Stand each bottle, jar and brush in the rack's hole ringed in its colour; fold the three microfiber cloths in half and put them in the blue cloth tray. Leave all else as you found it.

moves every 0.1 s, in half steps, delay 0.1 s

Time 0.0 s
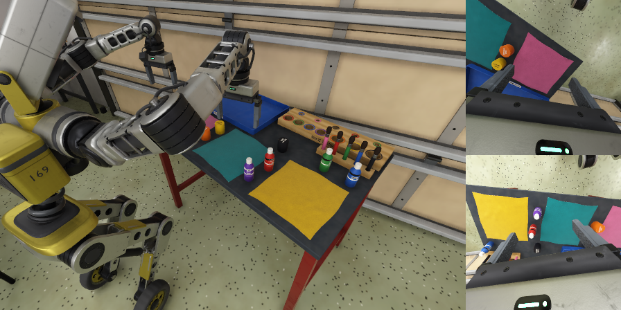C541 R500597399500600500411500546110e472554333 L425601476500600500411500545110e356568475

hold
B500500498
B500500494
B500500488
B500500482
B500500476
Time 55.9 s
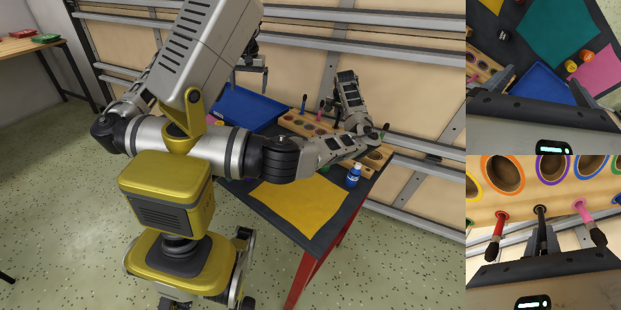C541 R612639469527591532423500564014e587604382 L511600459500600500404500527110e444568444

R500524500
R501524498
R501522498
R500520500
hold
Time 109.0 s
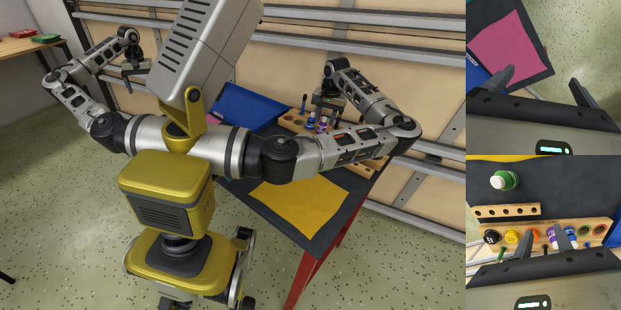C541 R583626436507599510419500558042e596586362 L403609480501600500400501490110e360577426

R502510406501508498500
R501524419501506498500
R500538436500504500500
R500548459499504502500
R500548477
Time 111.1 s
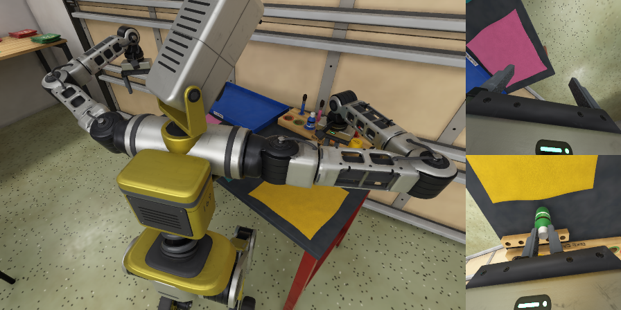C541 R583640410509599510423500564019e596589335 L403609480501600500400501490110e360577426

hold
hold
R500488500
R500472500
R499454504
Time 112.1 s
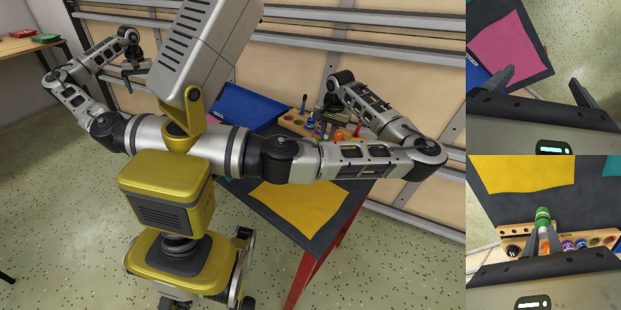C541 R579627420508599511421500561019e597588345 L403609480500600500400500490110e360576426

R463494591501490498500
R460496591502490501500
R461496592502490501500
R464494592501490498500
R465494590501490498500
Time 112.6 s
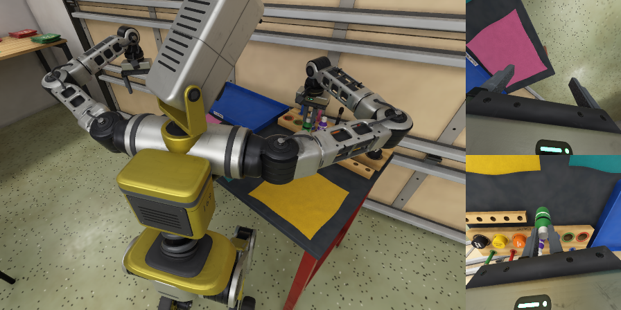C541 R567626447507599511415500553019e591585376 L403609480500600500400500490110e360577426

R473494591502490501500e461488577
R491494591502490501500e458486571
R511496588501492498500
R529500582501492498500
R540504574503492500500
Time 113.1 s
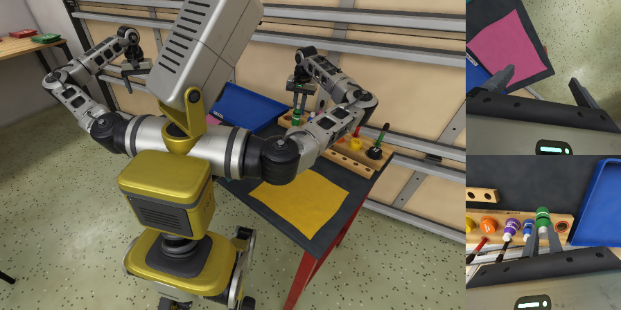C541 R565625469506599512411500546019e582583392 L403609480501600500400501490110e360577426

R537512559503494500500
R529520544501494498500
R518522525
R508520509
R503512500
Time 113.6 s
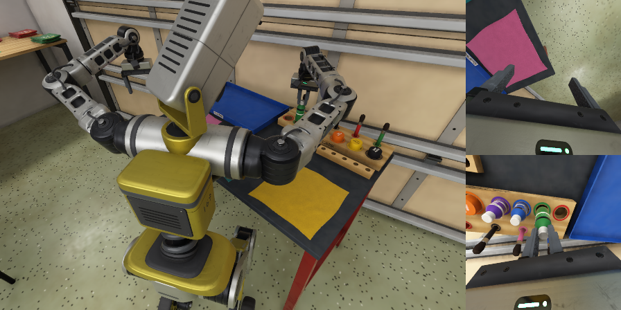C541 R572629481506599513409500542019e573584403 L403609480501600500400501490110e360577426

R501506498
hold
hold
R500506500
R500514500
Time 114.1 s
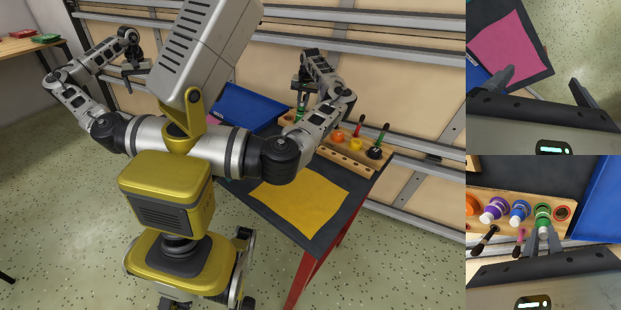C541 R572630481506599513409500542019e573585402 L403609480501600500400501490110e360577426

R502520501
R500520503
R499520502
R499522502
R500520500
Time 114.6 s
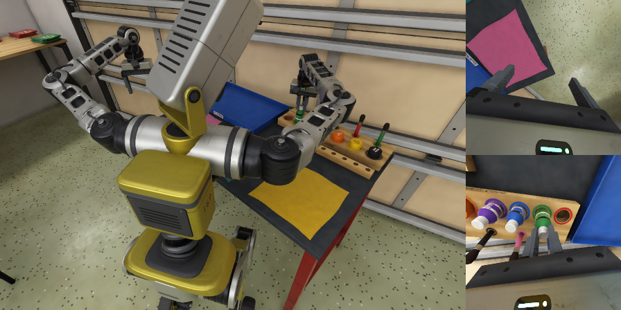C541 R572636481506599513409500542019e573587403 L403609480501600500400501490110e360577426

R498516499
R498510499
hold
hold
R500504500500500500523
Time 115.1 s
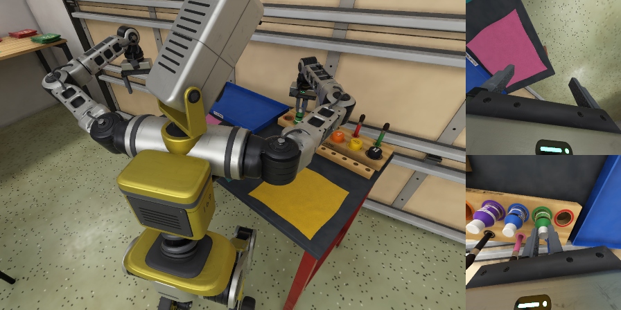C541 R572638481506599513409500542019e573589402 L403609480501600500400501490110e360577426

hold
hold
hold
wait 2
R500488500
R501472498e500480500
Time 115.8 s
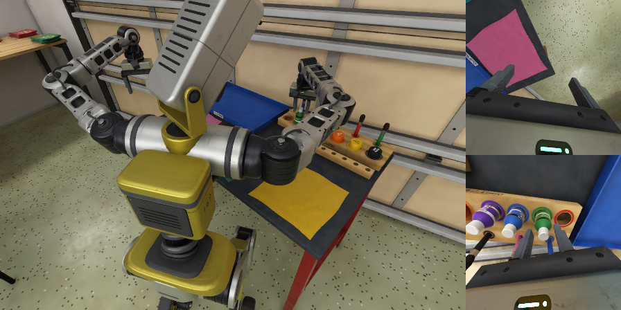C541 R572639481506599513409500542042e574589402 L403609480501600500400501490110e360577426

R498456493
R494448485500502500500
R478452467
R463462447502504501500
R456480431503506500500
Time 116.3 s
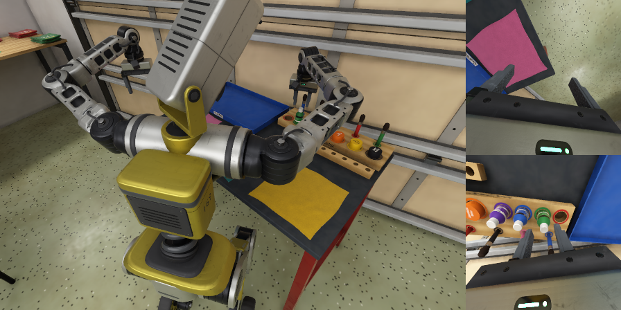C541 R569627476506599513410500543042e576584400 L403609480501600500400501490110e360577426

R451492421501506498500e541496446
R449500417501506498500e535496451
R446502418500506500500
R444506416500506500500
R444504416500506500500
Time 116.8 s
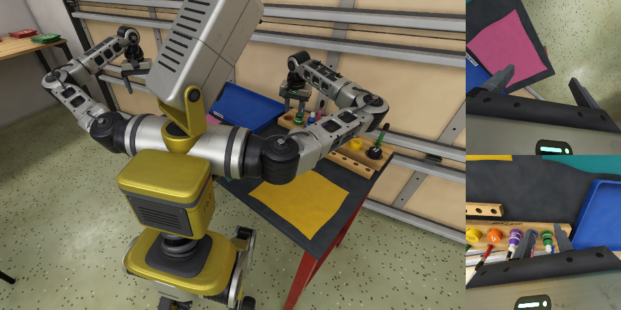C541 R556625455508598515412500548042e586583386 L403609480501600500400501490110e360577426

R444504416500508500500
R444504416500508500500
R446502415500506500500e510492478
R447502416503506500500
R449504417503506500500
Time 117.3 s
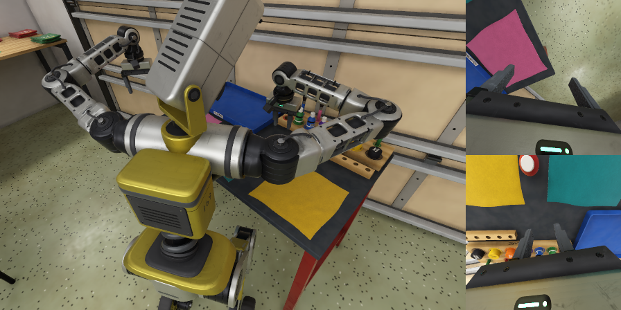C541 R541626432510598516415500553042e590583378 L403609480501600500400501490110e360576426

R451508424500506500500
R459522433500506500500
R469538446
R479546465
R487546484
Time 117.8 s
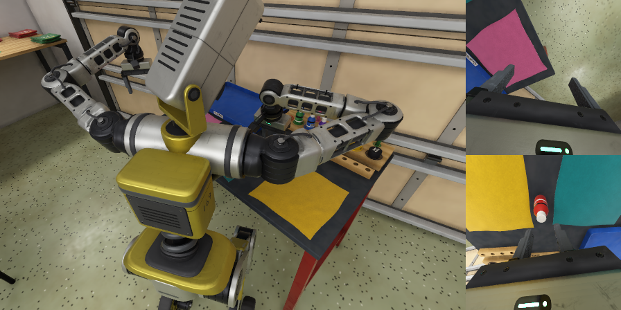C541 R531632415512598518418500557042e591584378 L403609480501600500400501490110e360576426

R495540493
R500530497
R501516498500502500500
hold
hold
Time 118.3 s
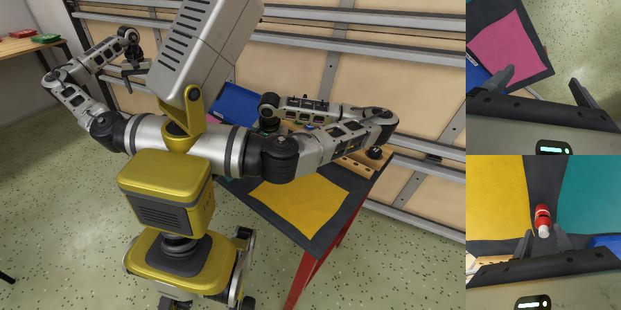C541 R530640413512598517418500558042e591589378 L403609480501600500400501490110e360576426

R499500502500500500494
hold
R499502502500500500494
hold
R500500500500500500494
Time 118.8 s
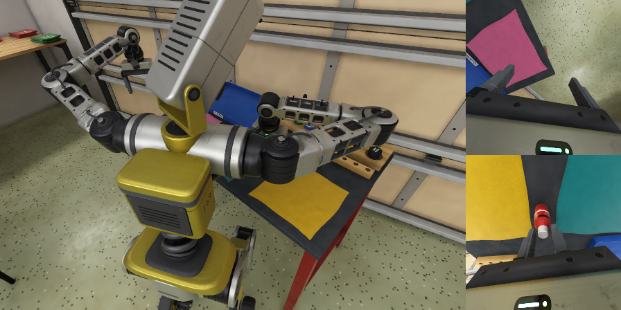C541 R530640413512598517418500558031e591589378 L403609480501600500400501490110e360576426

R500500500
R500500500500500500494
hold
R500500500500500500494
hold
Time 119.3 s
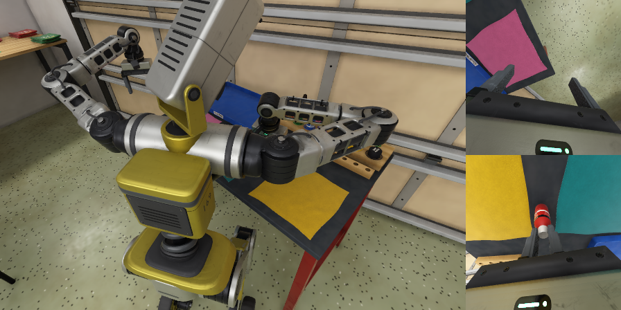C541 R530640413512598517418500558019e591589378 L403609480501600500400501490110e360576426

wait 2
R500486500e501486498 Le502500501
R500470503
R502452510500498500500
R506442521
R516454547500496500500
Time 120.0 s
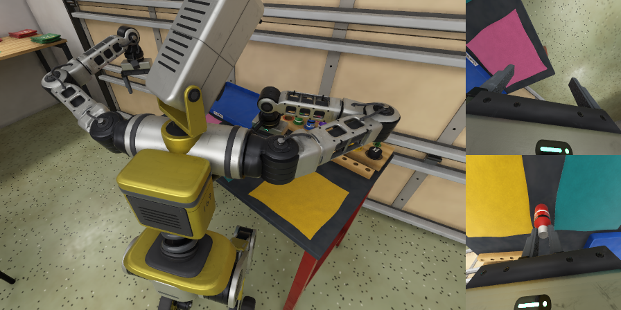C541 R530634414512598517418500557019e590585378 L403609480501600500400501490110e360576426

R526472575500492500500
R533486593500490500500
R533492599500490500500
R533494599501490498500e486496527
R533494599501490498500e483494530
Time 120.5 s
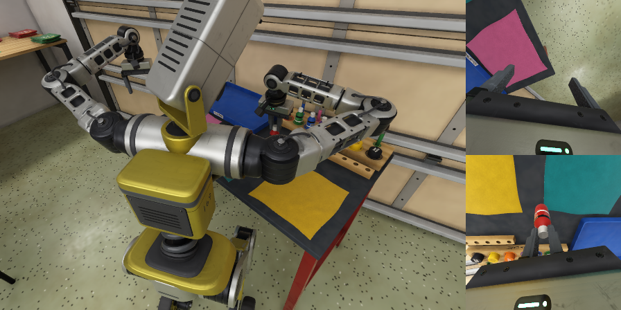C541 R537626437510598517414500551019e587583384 L403609480500600500400501490110e360577426

R533494602503490500500e478498536
R535496603503490500500e474502541
R536498601501490498500e469498544
R539498598501490498500e465496546
R541498595503490500500e465498544
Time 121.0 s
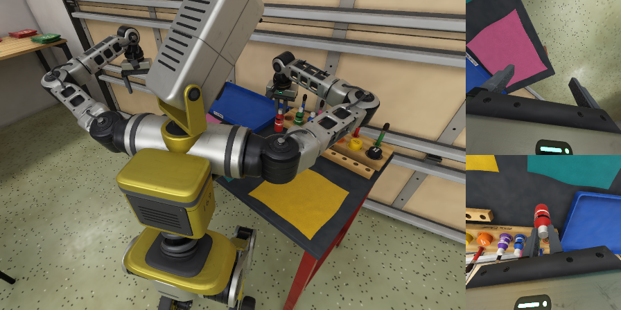C541 R547625463509598518409500542019e580582395 L403609480500600500400500490110e360576426

R545498591503490500500 Le502506501
R550500587501492498500
R553502584501494498500
R547508569501494498500
R534518551
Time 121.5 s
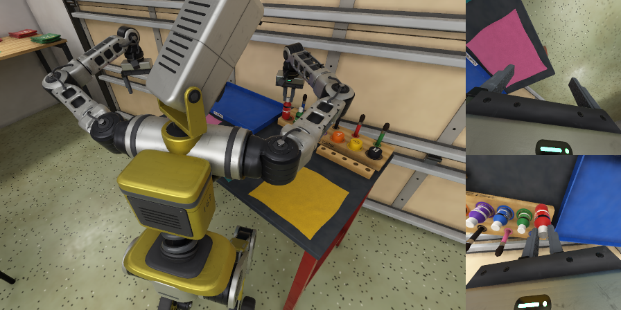C541 R558625485507598519407500536019e570583405 L403609480501600500400501490110e360577426

R517524529
R506522512
R500514503
hold
R500500500
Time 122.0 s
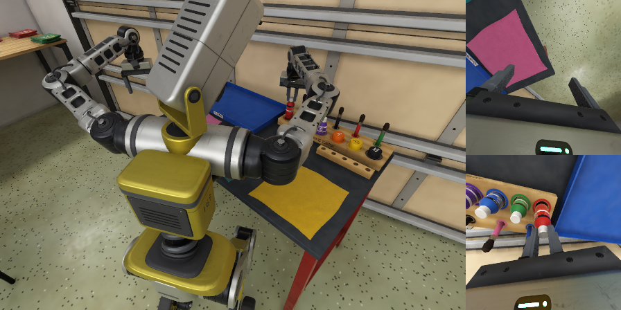C541 R563630492507598519406500534019e564585410 L403609480501600500400501490110e360577426

hold
R500500500
R498502499e504494495
R497506497
R500514497
R501526498
